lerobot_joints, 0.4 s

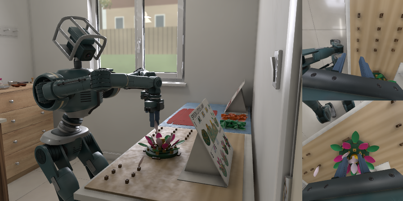R joints 103 -1 -101 76 -76 83 81, 454 76 152, 1 -1 -100, 11 99 -1, 31. L joints 130 82 -122 136 -81 92 138, 300 310 158, 0 0 -100, 100 -7 0, 41. Torso joints 330. Base. Camera 1065 -1068 496, -48 86 -17, 88 48 0
{"right_j1.pos": 103.0, "right_j2.pos": -0.8, "right_j3.pos": -100.6, "right_j4.pos": 75.8, "right_j5.pos": -75.6, "right_j6.pos": 83.3, "right_j7.pos": 80.7, "right_grip.pos": 28, "left_j1.pos": 130.2, "left_j2.pos": 82.5, "left_j3.pos": -122.5, "left_j4.pos": 136.1, "left_j5.pos": -81.5, "left_j6.pos": 91.7, "left_j7.pos": 138.3, "left_grip.pos": 37, "t1.pos": 330.0, "forward.pos": 0.0, "left.pos": 0.0, "turn_left.pos": 0.0}

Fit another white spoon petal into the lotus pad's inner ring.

{"right_j1.pos": 99.3, "right_j2.pos": -3.4, "right_j3.pos": -104.0, "right_j4.pos": 73.4, "right_j5.pos": -77.3, "right_j6.pos": 79.2, "right_j7.pos": 94.9, "right_grip.pos": 24, "left_j1.pos": 130.2, "left_j2.pos": 82.5, "left_j3.pos": -122.5, "left_j4.pos": 136.1, "left_j5.pos": -81.5, "left_j6.pos": 91.7, "left_j7.pos": 138.3, "left_grip.pos": 37, "t1.pos": 330.0, "forward.pos": -0.1, "left.pos": 0.0, "turn_left.pos": 0.0}
